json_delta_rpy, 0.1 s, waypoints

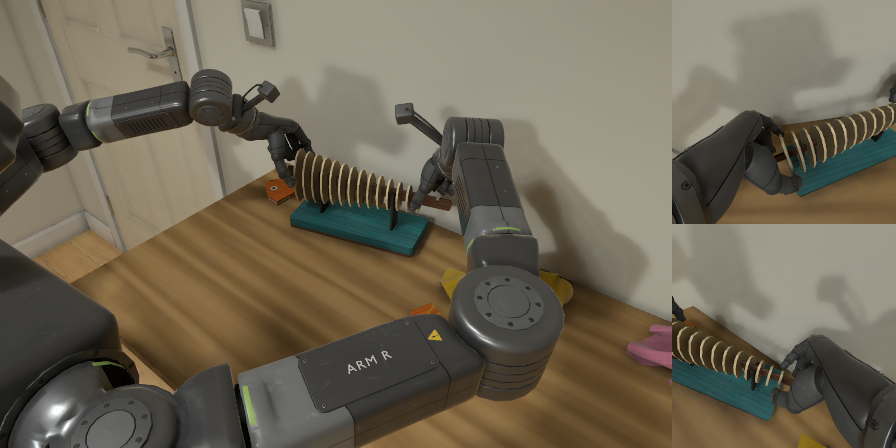R 683 -149 104, -7 42 -91, 99 17 0, 21, tips 15 22 124, 15 71 126, 6 44 74, -9 40 66, -21 39 60. L 643 86 104, 7 -42 -91, -99 -17 0, 45, tips 15 -6 124, 15 -88 126, 6 -44 74, -9 -41 65, -21 -39 60. Base. Camera -17 -486 604, 65 49 -59, 58 -82 -4

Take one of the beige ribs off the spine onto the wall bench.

{"right": {"position": {"x": 0.8, "y": -0.6, "z": 0.7}, "rotation": {"roll": -0.2, "pitch": -0.3, "yaw": 0.3}, "grip": 0.20, "thumb": {"thumb_x": -0.1, "thumb_y": 0.0, "thumb_z": 0.0}, "index": {"index_x": -0.1, "index_y": -0.8, "index_z": -0.1}, "middle": {"middle_x": -0.1, "middle_y": 0.1, "middle_z": -0.6}, "ring": {"ring_x": -0.2, "ring_y": -0.2, "ring_z": 0.0}, "little": {"little_x": -0.5, "little_y": -0.1, "little_z": -0.5}}, "left": {"position": {"x": 0.0, "y": 0.5, "z": 0.4}, "grip": 0.43, "thumb": {"thumb_x": 0.0, "thumb_y": -6.0, "thumb_z": 0.0}, "index": {"index_x": 0.0, "index_y": 4.0, "index_z": 0.0}, "middle": {"middle_x": 0.0, "middle_y": 0.0, "middle_z": 0.1}, "ring": {"ring_x": 0.0, "ring_y": -0.1, "ring_z": -0.1}, "little": {"little_x": 0.2, "little_y": 0.0, "little_z": 0.1}}, "base": {"forward": -0.3, "left": -0.8, "turn_left": 0.0}}
